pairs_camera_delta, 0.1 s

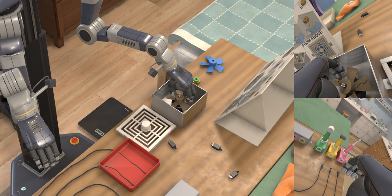R -292 160 1431, -2 68 73, 61 59 -53, 62, tips 14 8 125, 21 85 125, 4 86 125, -12 86 122, -28 88 109. L 129 -6 1926, -3 68 73, -92 -31 25, 46, tips 15 -16 125, 24 -77 125, 7 -77 125, -10 -40 66, -21 -39 59. Base. Camera 1465, 2 -68 -73

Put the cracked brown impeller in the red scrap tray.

R: position x=+0 y=+0 z=+0 grip=+1 thumb thumb_x=+0 thumb_y=+0 thumb_z=+0 index index_x=+0 index_y=+0 index_z=+0 middle middle_x=+0 middle_y=+0 middle_z=+0 ring ring_x=+0 ring_y=+0 ring_z=+0 | L: position x=+0 y=+0 z=+0 rotation rx=+0.0 ry=+0.1 rz=+0.0 grip=-7 thumb thumb_x=+0 thumb_y=-6 thumb_z=+0 index index_x=+0 index_y=+5 index_z=+0 middle middle_x=+0 middle_y=+5 middle_z=+0 ring ring_x=+0 ring_y=+0 ring_z=+0 little little_x=+0 little_y=+0 little_z=+0 | base forward=+0 left=+0 turn_left=+0.0
